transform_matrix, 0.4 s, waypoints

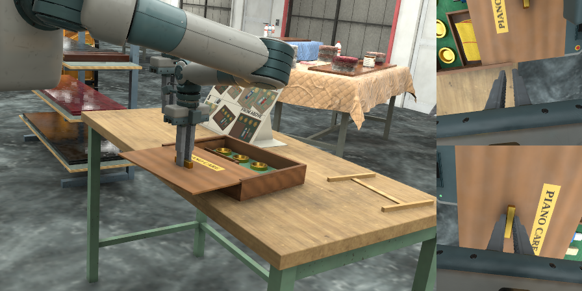R 506 -89 73, 0 0 -100, 100 -1 0, 16. L 573 86 181, 0 0 -100, -100 0 0, 14. Base. Camera -357 -1134 526, 66 70 -28, 74 -67 9
right matrix: 0.008 1.000 -0.003 0.506 1.000 -0.008 0.001 -0.089 0.001 -0.003 -1.000 0.073; gripper: 0.016
left matrix: -0.002 -1.000 -0.002 0.573 -1.000 0.002 -0.004 0.086 0.004 0.002 -1.000 0.181; gripper: 0.014
base: 0.000 0.000 0.000

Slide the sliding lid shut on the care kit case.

right matrix: 0.008 1.000 0.004 0.518 1.000 -0.008 0.000 -0.088 0.000 0.004 -1.000 0.074; gripper: 0.000
left matrix: -0.002 -1.000 -0.002 0.573 -1.000 0.002 -0.005 0.086 0.005 0.002 -1.000 0.181
